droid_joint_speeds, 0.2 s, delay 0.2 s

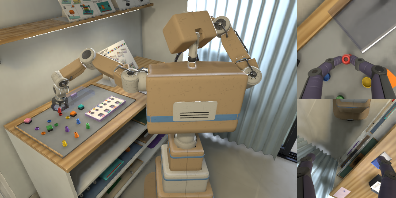R joints 139 -14 -120 58 -84 59 62, 407 -51 1080, 0 0 -100, 0 100 0, 126, tips 0 -74 146, 0 74 147. L joints 110 46 112 79 53 -12 -110, 258 784 833, 36 37 -86, 34 -91 -24, 11, tips 0 13 145, 0 -14 146. Torso joints 435. Base. Camera -847 210 1600, 84 -1 -54, -2 -100 -2

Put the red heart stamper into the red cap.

[0.00, 0.00, 0.00, 0.00, 0.00, 0.00, 0.00, 0.00, 0.000, 0.000, 0.000, 0.000, 0.000, 0.000, -0.04, -0.04, 0.04, 0.07, -0.05, -0.08, -0.02, 1.00, 0.000, 0.000, 0.000, 0.000, 0.000, 0.000, 0.000, 0.000, 0.000, 0.00]
